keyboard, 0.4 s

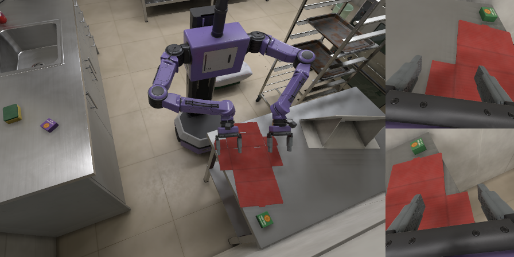R 213 896 415, 10 58 -81, -99 5 -9, 94. L 479 915 440, 5 58 -82, -99 -5 -9, 94. Base. Camera 1802, 3 85 52, 100 -3 0

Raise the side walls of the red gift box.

R> d1 f54 s8 L> d1 f40 s7
